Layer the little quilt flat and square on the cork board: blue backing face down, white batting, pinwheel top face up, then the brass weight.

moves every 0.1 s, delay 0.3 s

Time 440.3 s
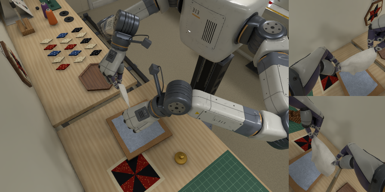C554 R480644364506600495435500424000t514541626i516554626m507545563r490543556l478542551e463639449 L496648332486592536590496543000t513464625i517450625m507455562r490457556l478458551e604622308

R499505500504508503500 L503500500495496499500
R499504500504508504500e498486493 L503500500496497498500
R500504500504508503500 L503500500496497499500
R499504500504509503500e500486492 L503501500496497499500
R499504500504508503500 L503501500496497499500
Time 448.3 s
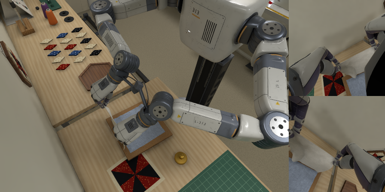C554 R463669357488599504416492447000t514541626i516554626m507545562r490543556l478542551e459622447 L484667325480596517584508553000t513464625i517450625m507455562r490457556l478458551e596629310

hold
hold
hold
R501502500 L500502500
R501503500 L500503500500500499500
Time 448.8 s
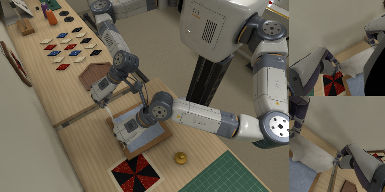C554 R463668357488599505416492447000t514541626i516554626m507545562r490543556l478542551e459622447 L484667325480596517584508553000t513464625i517450625m507455562r490457556l478458551e596629310

R501504501500500499500 L500504500
R500504501501500498500 L501504501501500498500
R501504502503500495500 L502505501503500496500
R503503502504500494500 L503504502504500493500
R506501503504500493500 L506503503505500492500
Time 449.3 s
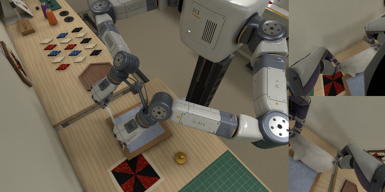C554 R463670357489599505416493447000t514541626i516554626m507545562r490543556l478542551e459622447 L485669325481597517584507553000t513464625i517450625m507455562r490457556l478458551e596629310

R509501505505500493500 L509502505505500493500e498493499
R511501507504500493500 L512501507504500494500
R514501508504500494500 L515501508503500494500
R515502510503500496500 L516502509503500495500
R517502510502500497500 L516502509502500497500
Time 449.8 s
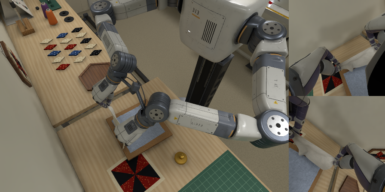C554 R467671360500599512416507447000t514541626i516554626m507545562r490543556l478542551e459622446 L488670327492597524584494553000t513464625i517450625m507455562r490457556l478458551e595627310

R516503510501500498500 L516503510
R516502510 L515503510
R513503508 L513503508
R510503506 L510502506
R505502503
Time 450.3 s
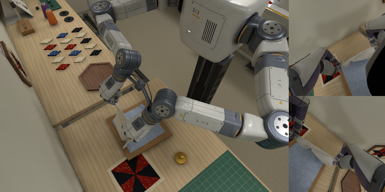C554 R476672365505599515416512447000t514541626i516554626m507545562r490543556l478542551e459623447 L497671333496596527584488553000t513464625i517450625m507455562r490457556l478458551e599628309

R502501501 L502501501
R500500500
hold
hold
hold
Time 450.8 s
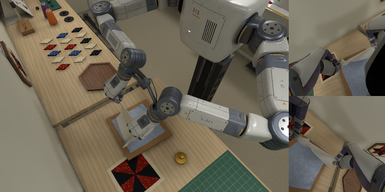C554 R478673366505599515416512447000t514541626i516554626m507545562r490543556l478542551e459624447 L499672334496596527584488553000t513464625i517450625m507455562r490457556l478458551e602628309

hold
R495498495499500502500 L494497495499500501500
R490495491497500504500 L489494490498500504500
R485494488496500507500 L483493487496500507500
R483494489495500508500e500500499 L482494486495500509500
R482494489494500509500 L480495487494500509500e494500501
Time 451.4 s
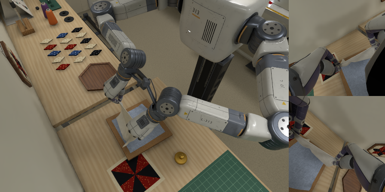C554 R476672364502599513416509447000t514541626i516554626m507545562r490543556l478542551e459623447 L497671332494596526584491553000t513464625i517450625m507455562r490457556l478458551e601628309

R483494490494500508500 L480495487495500508500
R484494490496500506500 L482493489496500506500
R485496490498500504500 L486494491498500504500
R487496491 L491495494
R490498494 L494498496
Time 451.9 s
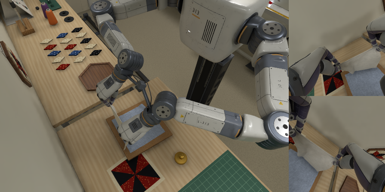C554 R466669358489599505416494446000t514541626i516554626m507545562r490543556l478542551e459622447 L486668325481597518585506553000t513464625i517450625m507455562r490457556l478458551e598628310

R495500497
R498501499 L499500500499499500500
hold
hold
hold
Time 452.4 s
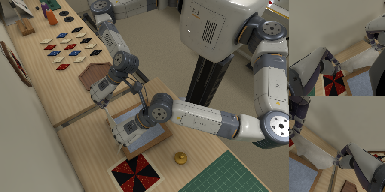C554 R463668356488599505416492446000t514541626i516554626m507545562r490543556l478542551e459621446 L484667324480597517584508554000t513464625i517450625m507455562r490457556l478458551e596628310

hold
hold
hold
hold
hold
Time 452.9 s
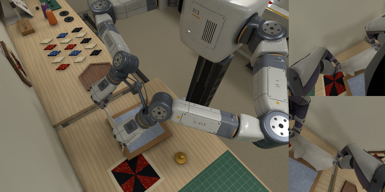C554 R463668356488599505416492446000t514541626i516554626m507545562r490543556l478542551e459621446 L484667324480597517584508554000t513464625i517450625m507455562r490457556l478458551e596628310

hold
hold
hold
R498502499 L501502501
R496504498 L502504502
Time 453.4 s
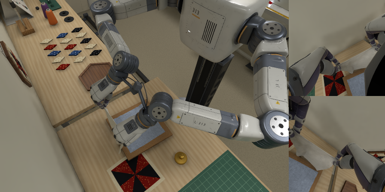C554 R463668356488599505416492446000t514541626i516554626m507545562r490543556l478542551e459621446 L484667324480597517584508554000t513464625i517450625m507455562r490457556l478458551e596628310

R495506497 L504507502
R496506497 L504507502
R499506499 L505507503
R504505502 L507506505
R509504506 L511505506
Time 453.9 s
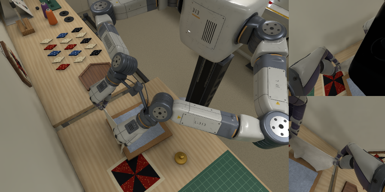C554 R461670355488599505416493446000t514541626i516554626m507545562r490543556l478542551e460622445 L485669324480597517584508554000t513464625i517450625m507455562r490457556l478458551e597629310

R513502509500500499500 L514504508501500499500
R517501511 L516503509
R519501512501500499500 L518504510501501499500
R521502513501500499500 L519506511501501498500e514499498
R521503514 L519508512
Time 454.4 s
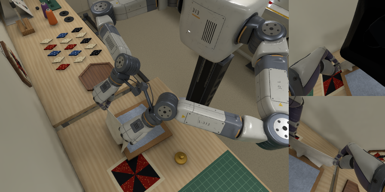C554 R466672358489599504416493446000t514541626i516554626m507545562r490543556l478542551e459623447 L491671328481597517584507554000t513464625i517450625m507455562r490457556l478458551e601631310

R521506514501500499500 L517509511
R519510513 L516510510
R517512511e502511500 L515511509
R516513509500500501500 L514513509500500501500
R513513508499500501500 L512513507499500502500
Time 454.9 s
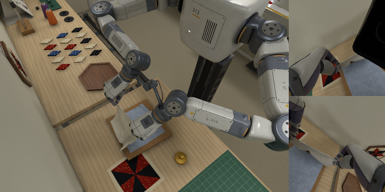C554 R476674365490599506416495446000t514541626i516554626m507545562r490543556l478542551e459625448 L499675333483597518585505553000t513464625i517450625m507455562r490457556l478458551e608632309

R511511507499500502500e501501499 L510512506
R507507505 L506507503499500501500
L502503501
R500501500
L500500500
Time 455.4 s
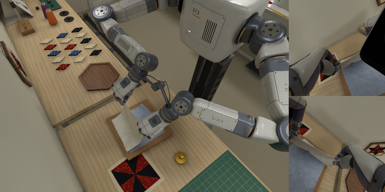C554 R482679368488599505416492447000t514541626i516554626m507545562r490543556l478542551e460628447 L505681336480597517584508553000t513464625i517450625m507455562r490457556l478458551e613635310

hold
R502501500499500500500 L503501501499500501500
R506503501499500501500e500496496 L507503502
R510506503498500503500e500493493 L512506504499500502500
R514507505498500504500e501489490 L515508506498500503500e516504501
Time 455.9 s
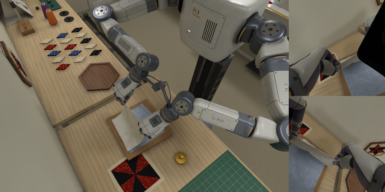C554 R482680368488599504416492447000t514541626i516554626m507545562r490543556l478542551e460628447 L505681337480597517584508553000t513464625i517450625m507455562r490457556l478458551e613635310

R516510507498500504500e503490489 L517510507498500504500
R518512508498500503500e504490487 L517511508498500504500
R517515509498500503500e505494487 L516513507498500504500
R513513507498500504500e505496487 L512511506497500504500
R509510505498500503500e504496490 L509508504498500503500
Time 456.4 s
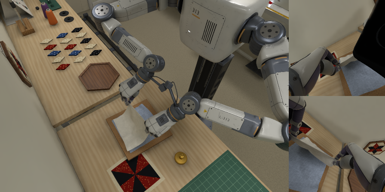C554 R490685371482598500417485447000t514541626i516554626m507545562r490543556l478542551e461624443 L513685340475596514584515553000t513464625i517450625m507455562r490457556l478458551e621637311

R506507504499500502500e503496492 L506507503499500502500
R503502502499500501500
hold
L500500500
hold
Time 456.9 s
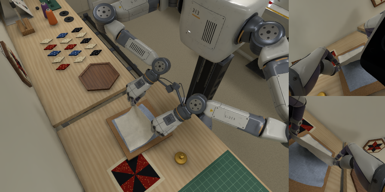C554 R493688373478598498417481447000t514541626i516554626m507545562r490543556l478542551e463622438 L516688341471595511583519553000t513464625i517450625m507455562r490457556l478458551e626640312

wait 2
R494497496501500499500e499487499 L495497497
R487493492501500498500e498475499 L488492494501500498500
R478484486502500496500 L479485489502500496500
R473478484504500494500 L473480486504500494500e471485493
R469473482504500493500 L468474483504500494500
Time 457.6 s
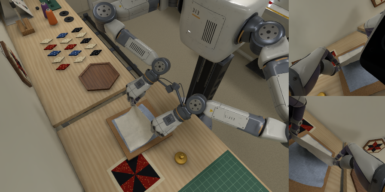C554 R490687371480598499417482447000t514541626i516554626m507545562r490543556l478542551e462617438 L513687340472595512583518553000t513464625i517450625m507455562r490457556l478458551e624640312

R469474482503500495500 L467472483503500494500
R470476483502500497500 L467472483
R472478485 L470473483501500499500
R473480486 L471477483
R475483487 L473483484
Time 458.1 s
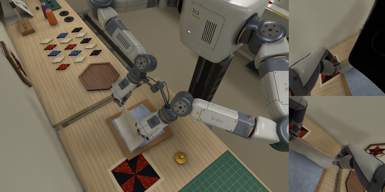C554 R476675363488599505416492446000t514541626i516554626m507545562r490543556l478542551e460608443 L498674332480597517584508553000t513464625i517450625m507455562r490457556l478458551e609632309

R478487489 L478488487e481491501
R480491490 L483491489
R485495492 L489495493
R490499494 L493498495
R495501496 L497500498
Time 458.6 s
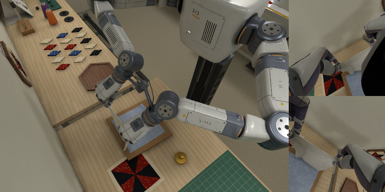C554 R465668358488599505416492446000t514541626i516554626m507545562r490543556l478542551e460604444 L488667325480597517584508553000t513464625i517450625m507455562r490457556l478458551e599628309

R497502498
L500501500
hold
hold
hold
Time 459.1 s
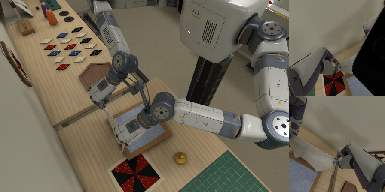C554 R462668356488599505416492446000t514541626i516554626m507545562r490543556l478542551e460604444 L486667324480596517584508553000t513464625i517450625m507455562r490457556l478458551e597628310

hold
hold
hold
hold
hold
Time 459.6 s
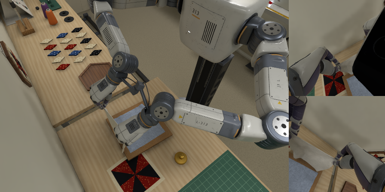C554 R462668356488599504416492446000t514541626i516554626m507545562r490543556l478542551e460604444 L486667324480596517584508553000t513464625i517450625m507455562r490457556l478458551e597628310

R498502498 L500502498503500502500
R496504496 L500504497506500504500
R494507495 L501506497
R494507495 L502506500
R497507498 L504506503501501500500
R502505502 L507507505
